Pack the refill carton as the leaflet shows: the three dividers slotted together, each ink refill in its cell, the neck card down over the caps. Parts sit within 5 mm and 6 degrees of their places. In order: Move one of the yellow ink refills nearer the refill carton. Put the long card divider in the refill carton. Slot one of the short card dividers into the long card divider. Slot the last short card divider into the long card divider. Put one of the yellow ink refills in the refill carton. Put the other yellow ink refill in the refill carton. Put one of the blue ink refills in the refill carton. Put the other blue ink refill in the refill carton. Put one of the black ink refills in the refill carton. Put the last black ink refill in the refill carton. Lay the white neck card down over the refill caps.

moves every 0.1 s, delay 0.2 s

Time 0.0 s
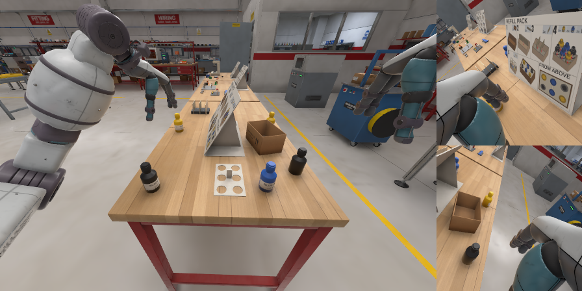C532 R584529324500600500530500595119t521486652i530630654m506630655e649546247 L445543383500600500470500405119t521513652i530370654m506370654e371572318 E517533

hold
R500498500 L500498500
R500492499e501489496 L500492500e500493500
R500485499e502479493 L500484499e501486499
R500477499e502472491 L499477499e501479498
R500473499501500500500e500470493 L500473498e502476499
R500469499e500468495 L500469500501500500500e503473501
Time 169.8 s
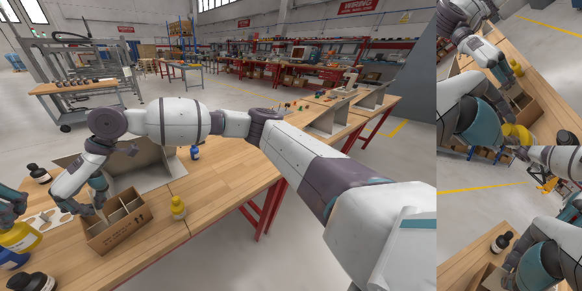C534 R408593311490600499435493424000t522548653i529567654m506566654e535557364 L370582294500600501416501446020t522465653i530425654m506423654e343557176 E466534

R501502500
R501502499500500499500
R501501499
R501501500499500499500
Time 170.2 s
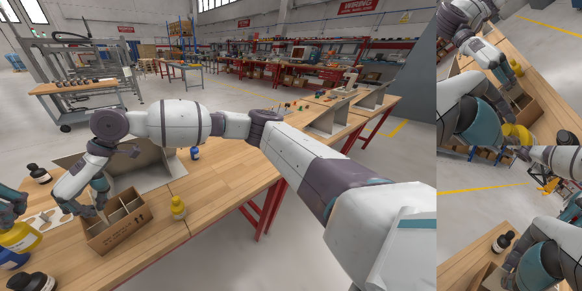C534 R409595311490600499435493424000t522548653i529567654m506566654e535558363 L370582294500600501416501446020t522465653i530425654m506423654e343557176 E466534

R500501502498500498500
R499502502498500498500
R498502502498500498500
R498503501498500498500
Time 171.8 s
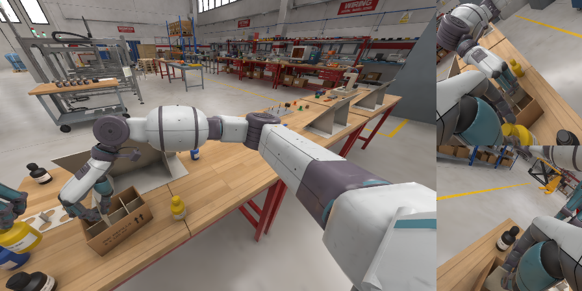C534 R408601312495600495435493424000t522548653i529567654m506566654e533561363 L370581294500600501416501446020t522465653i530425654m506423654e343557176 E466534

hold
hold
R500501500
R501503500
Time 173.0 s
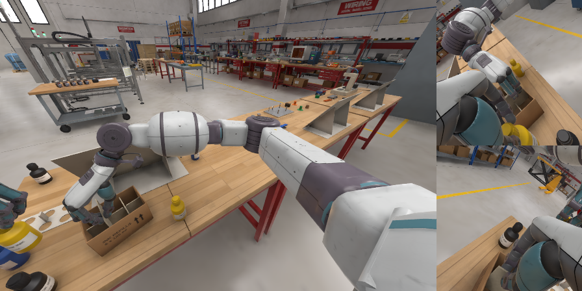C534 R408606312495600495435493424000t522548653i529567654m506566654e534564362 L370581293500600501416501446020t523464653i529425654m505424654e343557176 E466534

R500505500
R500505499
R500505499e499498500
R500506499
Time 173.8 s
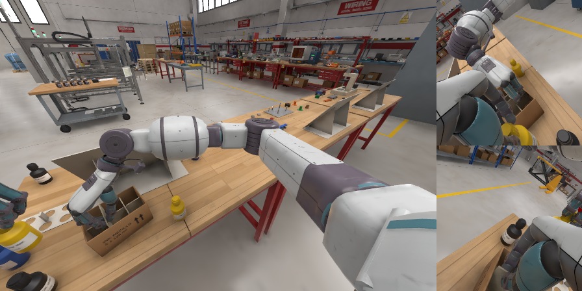C534 R408611312495600495435493424000t522548653i529567654m506566654e534565362 L370582294500600501416501446020t522465653i529425654m505423654e343557176 E466534

R500508499
R500507500
R500507500
R500507500
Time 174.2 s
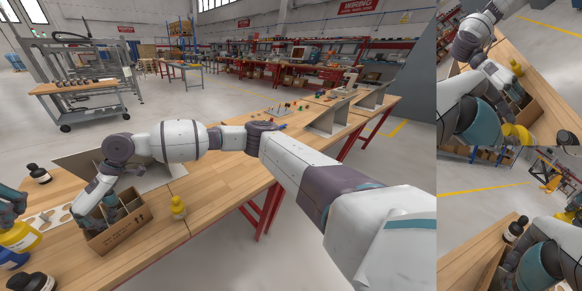C534 R408615312495600495435493424000t522548653i529567654m506566654e534568362 L370582294500600501416501446020t522465653i529425654m505423654e343557176 E466534

R501507500
R501505500
hold
R500501500
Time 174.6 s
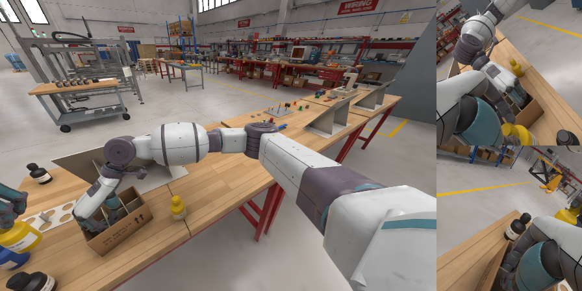C534 R408617312495600495435493424000t522548653i529567654m506566654e534569361 L370582294500600501416501446020t522465653i529425654m505423654e343557176 E466534

hold
hold
Rt502511496i500493497m500495497
Rt500504499i500498499m500498499
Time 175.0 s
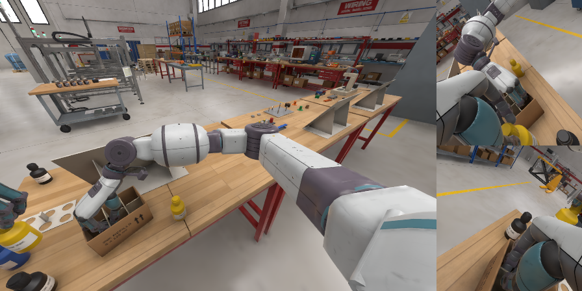C534 R408618312495600495435493424000t521548653i529567654m506566654e534569361 L370582294500600501416501446020t522465653i529425654m505423654e343557176 E466534

Rt500499500i500501500m500501500 Lt498486496
hold
Rt500499500i500501500m500501500
Ri500501500m500501500
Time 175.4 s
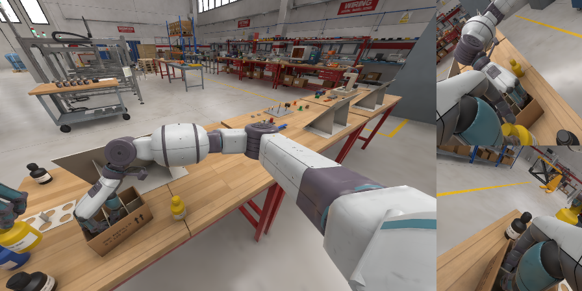C534 R408618312495600495435493424001t521546653i530568655m506567654e534569361 L370582294500600501416500446020t522465653i529425654m505423654e343557176 E466534

Rt500497500i500503500m500503500
Rt500497500i500503500m500503500
Ri500503500m500504500
hold
Rm500502500
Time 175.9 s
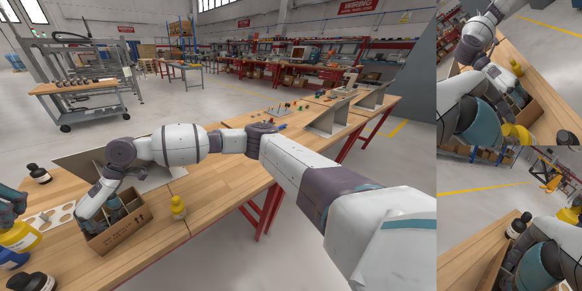C534 R408618312495600495435493424006t521544653i530571654m506570654e534569361 L370582294500600501416501446020t521465653i529425654m505423654e343557176 E466534

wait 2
R500498500
R500497500
R500494500
R500493500
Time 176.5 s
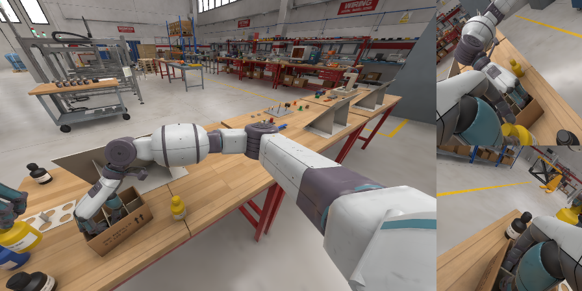C534 R408618312495600495435493424009t521543653i530572654m506573654e534569361 L370582294500600501416501446020t521465653i529425654m505423654e343557176 E466534

R501489500
R501487501
R501484502e500489502
R502482503
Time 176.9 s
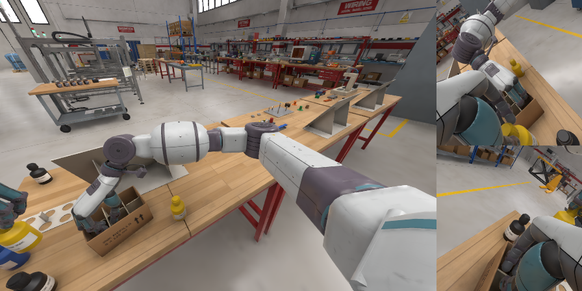C534 R408614312495600495435493424009t521543653i530572654m506573654e534567362 L370582294500600501416501446020t521465653i529425654m505423654e343557176 E466534

R506481506
R511481509
R517480513
R522481516500500499500t500499500i500502500m500501500
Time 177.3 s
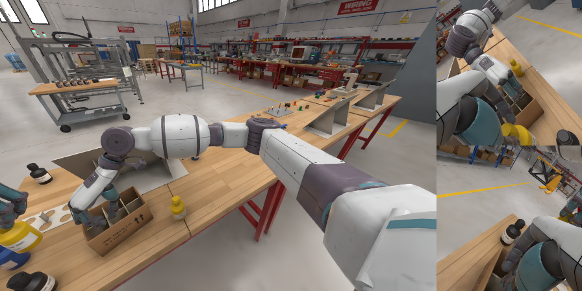C534 R409608313495600495435493424009t521543653i530572654m506573654e535564362 L370582294500600501416501446020t521465653i529425654m505423654e343557176 E466534

R527483518500501499500e528488504
R530485519500503499500t500498500m500502500e533489503
R532488518500507499500t500497500i500503500m500503500e539490502 L502499502499498500500
R533492514500510499500t500498500i500502500m500502500e541492500 L504499504499496500500
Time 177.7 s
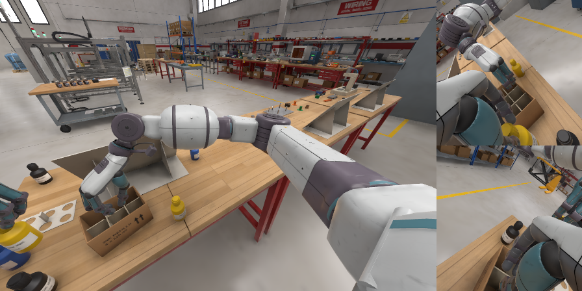C534 R419600320495600495434494425011t521542653i530574654m506574654e547559364 L370582294500600501416501446020t521465653i529425654m505423654e343557176 E466534

R533496510500512499500t500496500i500504500m500504500e542493498 L508499508500494500500
R532497507501514498500t500498500i500502500m500502500e542492497 L511499510500492500500
R531499505501516498500t500496500i500504500m500504500e542490496 L515500512500490500500
R530500505501516498500t500498500i500501500m500501500 L517501514500488500500
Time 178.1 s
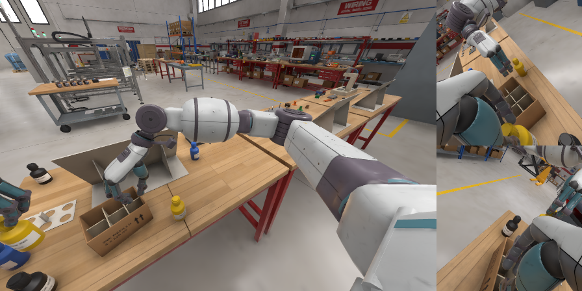C534 R431597325496600496426494433016t521539653i530577654m506577654e560557364 L372582295500600500419500442020t521465653i529425654m505423654e343557176 E466534

R529499505500516499500t500495500i500504500m500504500 L517499515501487501500
R528498505501516499500t500498500i500502500m500502500 L518498516501486501500
R528499504501517498500t501496500i500505500m500505500 L518498517501486500500
R528500503501516498500t501499500i500502500m500502500 L518498517501487500500
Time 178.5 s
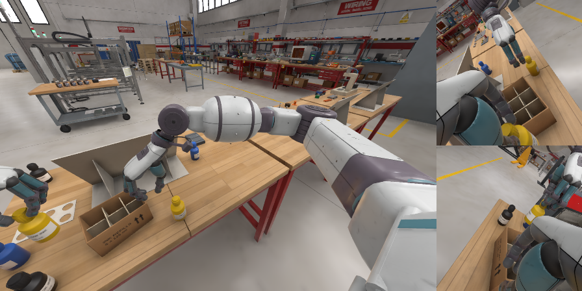C534 R443596328497600498413497452024t521536653i530580654m506580654e576553362 L378582301500600500429500430020t521465653i529425654m505423654e343557179 E466534

R525502502500514499500t500496500i500504500m500504500 L517499517501487500500e499496509
R522506502501512499500t500498500i500501500m500501500 L516500516500486500500
R517508502501509499500t500495500i500504500m500504500 L516501516500486500500
R512510501500507499500t500493500i500507500m500507500 L517501515501487500500
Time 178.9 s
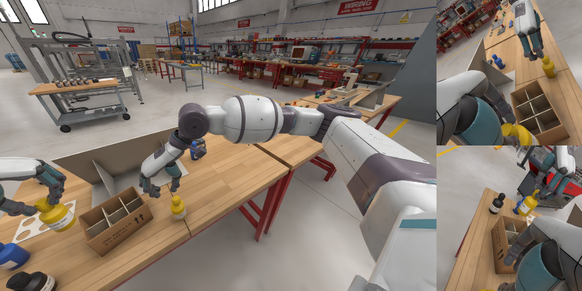C534 R455597329499600500403499474032t521532653i530585654m506585654e593551357 L386581308500600500446500416020t521465653i529425654m505423654e343556184 E466534

R506510501t500490500i500510500m500510500 L516501514501489500500
R503509500e503500498 L514501511501491500500
R500507500501500500500e501498500 L510502508500493500500
R499504500 L507503505500495500500t500486497
